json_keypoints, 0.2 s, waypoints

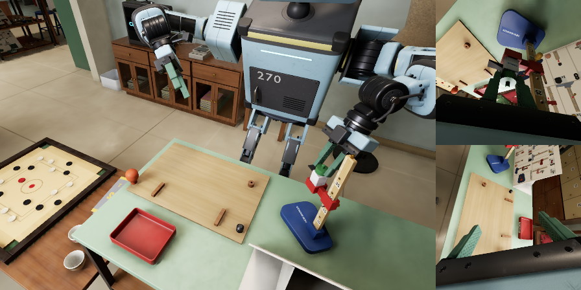R 427 -243 305, 37 65 -66, 73 24 64, 110. L 475 209 225, 31 -25 -92, 69 72 3, 29. Base. Camera 986 136 638, -71 -31 -63, -44 90 4
{"right": {"points": [383.0, -321.3, 384.6, 379.7, -258.2, 263.6, 474.5, -227.2, 347.0]}, "left": {"points": [438.0, 239.8, 334.9, 491.8, 227.2, 225.5, 457.5, 191.6, 223.9]}, "base": [0.0, 0.0, 0.000]}

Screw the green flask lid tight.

{"right": {"points": [383.1, -321.6, 384.3, 379.7, -258.3, 263.5, 474.6, -227.5, 346.9]}, "left": {"points": [438.5, 238.7, 334.4, 495.6, 231.3, 224.9, 454.1, 187.5, 222.8]}}
